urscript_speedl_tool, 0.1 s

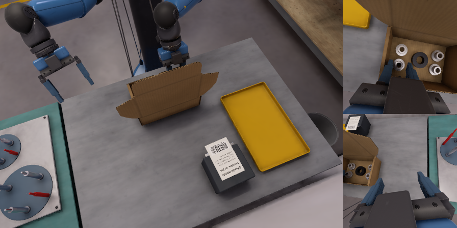R -322 554 339, 38 76 -52, -81 0 -58, 94. L 0 654 441, 15 90 -41, -94 0 -35, 38. Base. Camera 724, -4 91 41, 100 4 0

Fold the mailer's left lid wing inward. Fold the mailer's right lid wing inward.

speedl(in_tool([0.000, 0.000, 0.000, 0.00, 0.00, 0.00]), a=5) # right
rq_move(0) # right
speedl(in_tool([0.077, -0.021, -0.167, -0.10, -0.08, 0.20]), a=5) # left
rq_move(152) # left
set_base([0.000, 0.000, 0.00])
